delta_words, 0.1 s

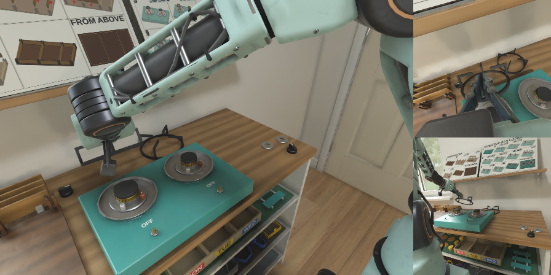R -252 306 492, -37 62 70, 86 -6 50, 6. Base. Camera 1291, -1 53 85, 100 2 0

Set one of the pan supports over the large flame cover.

R right 7 down 4 near 28 tipaway 4 cw 18 tipleft 3 close 6 B500500500
